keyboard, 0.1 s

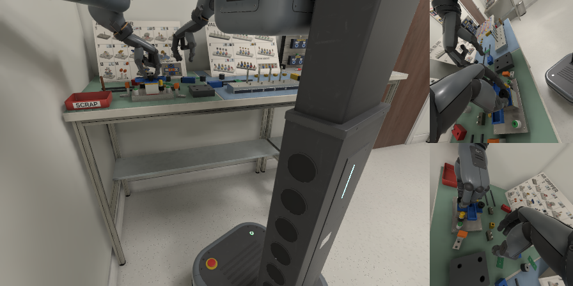R -117 116 914, 0 100 0, -92 0 39, 36, tips 17 20 124, 26 73 125, 6 73 125, -13 40 66. L -234 160 807, 0 100 -1, -83 0 -55, 7, tips 16 -32 123, 25 -66 125, 6 -44 67, -13 -40 60. Base. Camera 1104, 0 48 88, 100 -1 0

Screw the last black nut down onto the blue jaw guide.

L> d1 e12 x7
